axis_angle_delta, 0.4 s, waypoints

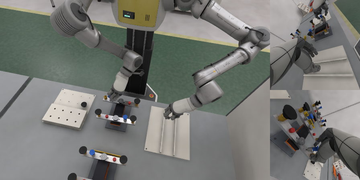R 493 -46 126, 7 -50 -86, 100 4 6, 21, tips 14 25 134, 16 78 136, 7 47 81, -11 43 71. L 540 295 134, 0 0 -100, -37 93 0, 40, tips 14 -23 134, 26 -79 135, 7 -79 135, -11 -43 71. Base. Camera 968 138 860, -59 -8 -80, -20 98 5

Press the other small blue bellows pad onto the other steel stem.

right position: 0.0 0.5 3.5; gripper: 2.1; thumb: 0.0 0.1 0.0; index: 0.0 0.0 0.0; middle: 0.0 0.0 0.0; ring: 0.0 0.0 0.0
left position: 0.0 0.0 0.0; thumb: 0.0 0.0 0.0; index: 0.0 0.0 0.0; middle: 0.0 0.0 0.0; ring: 0.0 0.0 0.0
base: 0.0 0.0 0.0
